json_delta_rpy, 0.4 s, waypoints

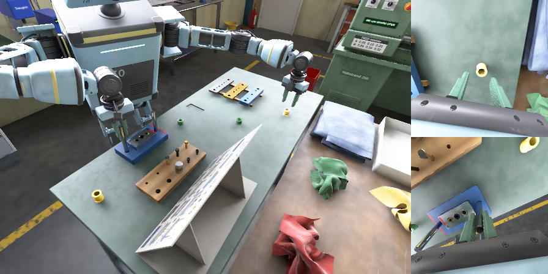R 359 -127 124, 0 0 -100, 8 -100 0, 15. L 507 659 78, 0 0 -100, 100 8 0, 46. Base. Camera 1017 -244 660, -59 45 -67, 57 82 4

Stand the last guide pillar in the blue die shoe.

{"right": {"position": {"x": -0.3, "y": 0.4, "z": -3.1}, "rotation": {"roll": 0.0, "pitch": 0.0, "yaw": 0.1}, "grip": 0.00}, "left": {"position": {"x": -0.1, "y": 0.1, "z": 0.0}}}
